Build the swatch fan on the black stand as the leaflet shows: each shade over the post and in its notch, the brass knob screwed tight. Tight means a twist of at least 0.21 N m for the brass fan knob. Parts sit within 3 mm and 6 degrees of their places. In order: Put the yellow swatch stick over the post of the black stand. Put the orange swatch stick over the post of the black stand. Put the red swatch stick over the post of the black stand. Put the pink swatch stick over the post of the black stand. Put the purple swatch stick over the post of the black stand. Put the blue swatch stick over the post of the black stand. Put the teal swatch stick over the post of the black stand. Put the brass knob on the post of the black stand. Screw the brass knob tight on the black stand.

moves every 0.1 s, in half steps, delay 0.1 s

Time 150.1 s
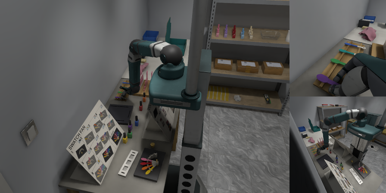C537 R444794637441581500511508599001t515536625i516560625m507544575e483664596

Rt501511497i502490497m500500497
Rt501513496i502488496
Rt501507498i501494498m500500497
Rt500505498m500500497
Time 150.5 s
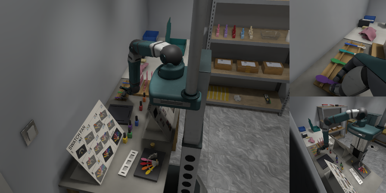C537 R444794637441581500511508599000t515538624i516558625m507544572e483664596

Rm500500497
Rm500500497
Rt501506498i501495499m500500497
R500496500m500500497
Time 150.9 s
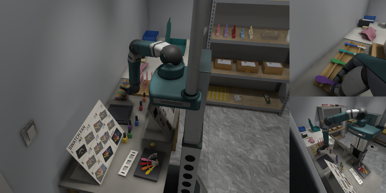C537 R444794637441581500511508599000t515537624i516558625m507544568e483664596

R500490500
R500480500i500494498m500500497
R500476500
R498474500
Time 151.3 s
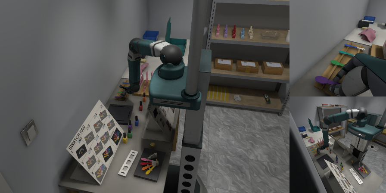C537 R444791637441581500511508599000t515538624i516559625m507544565e483662596

R500476500
R500484500
hold
hold
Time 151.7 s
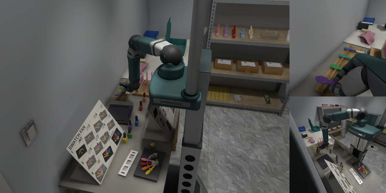C537 R444787637441581500511508599000t515538624i516558625m507544564e482657597

R498498500e500498498
R498488500e500490498
R500474500e500474500
R502460500e500460500
R500452500e500452500
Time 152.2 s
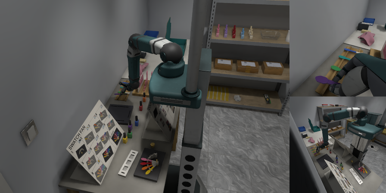C537 R444784637441581500511508599000t515538624i516558625m507544564e482654597

R500450500e500452500
R500460500e500460500
R500474500e500474498
hold
